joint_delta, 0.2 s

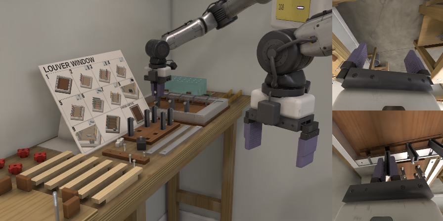R joints 29 69 -55 99 67 -70 -28, 410 -460 97, 0 0 -100, -83 56 0, 14. L joints 36 92 -70 136 65 -66 85, 267 403 198, 0 0 -100, -58 82 0, 94. Torso joints 584. Base. Camera 527 1003 453, -10 -95 -28, -99 10 0

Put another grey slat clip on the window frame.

R497495498493496505498495 B500500500
